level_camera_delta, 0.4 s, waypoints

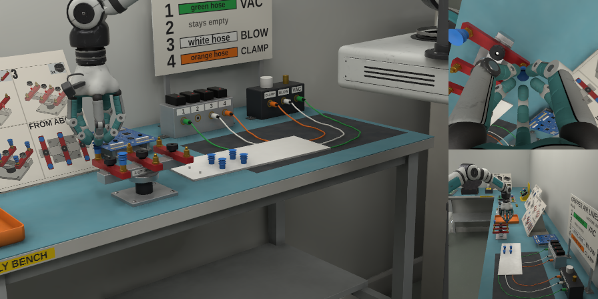R -269 388 1465, 0 100 1, -31 -1 95, 24, tips 0 -21 146, 19 -6 146, 12 15 145, -12 15 146, -19 -7 146. Camera 1399, -1 28 96, 100 3 0

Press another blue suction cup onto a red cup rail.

R542483527500497500504t500500500i502500500m501502501r499502501l499500501
